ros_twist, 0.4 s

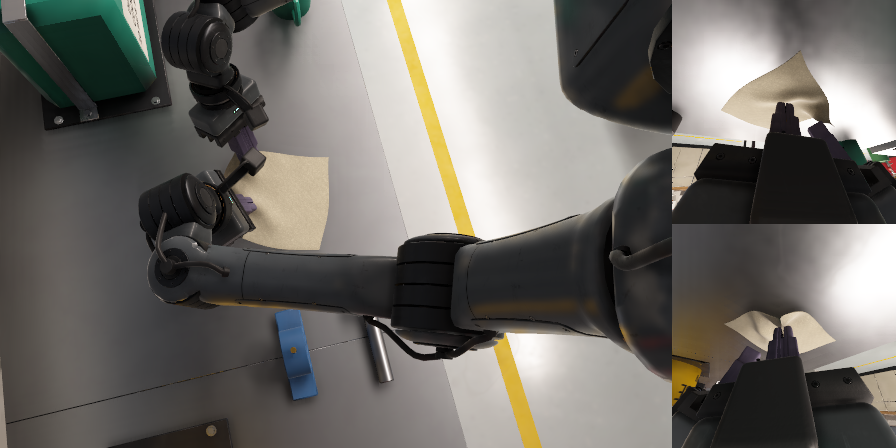R 364 -43 52, -21 32 -92, -57 -81 -15, 2. L 363 43 52, -21 -32 -92, 57 -81 15, 0. Base. Camera 228 302 875, -1 -28 -96, -100 -4 2

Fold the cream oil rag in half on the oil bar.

right_twist: {linear: {x: -0.004, y: -0.003, z: -0.003}, angular: {x: 0.12, y: -0.33, z: 0.06}}
right_gripper: {position: 0.005}
left_twist: {linear: {x: 0.019, y: -0.001, z: 0.000}, angular: {x: 0.06, y: 0.04, z: -0.33}}
left_gripper: {position: 0.026}
cmd_vel: {linear: {x: 0.000, y: 0.000}, angular: {z: 0.000}}
